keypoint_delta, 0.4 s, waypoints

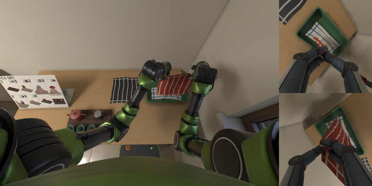R 341 567 435, 10 93 34, -45 35 -82, 0, tips 0 -8 144, 12 1 146, -12 0 145. L 150 568 434, 17 94 30, 75 -32 58, 0, tips 0 0 143, 12 -4 146, -12 -1 147. Base. Camera 1655, 0 88 48, 100 0 0

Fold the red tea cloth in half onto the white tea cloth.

R498504498500501498500500498t500528482i500478486m500480488 L498504497500500500500500500t500475483i500523486m500525484 B500500500
